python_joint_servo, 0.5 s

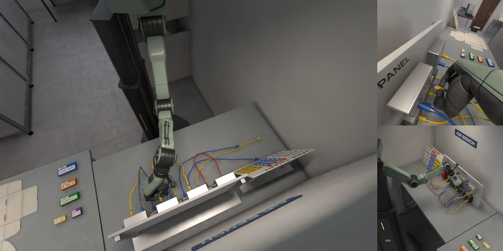R joints 78 39 76 -24 -90 80, 164 -726 1045, 28 -26 -92, -90 -41 -16, 0, tips 23 44 128, 25 69 130, 8 53 76, -13 51 67. Torso joints 739. Base. Camera 320 -830 1968, -5 48 -87, 100 7 -1
arm.servo_j([1.369, 0.679, 1.322, -0.411, -1.568, 1.399])
arm.gripper.move(0.000)
arm.move_thumb(0.023, 0.044, 0.128)
arm.move_index(0.025, 0.069, 0.130)
arm.move_middle(0.008, 0.053, 0.076)
arm.move_ring(-0.013, 0.051, 0.067)
torso.move(0.739)
base.move(0.000, 0.000, 0.000)

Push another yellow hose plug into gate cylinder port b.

arm.servo_j([1.362, 0.720, 1.243, -0.415, -1.532, 1.423])
arm.move_thumb(0.025, 0.064, 0.116)
arm.move_index(0.029, 0.049, 0.118)
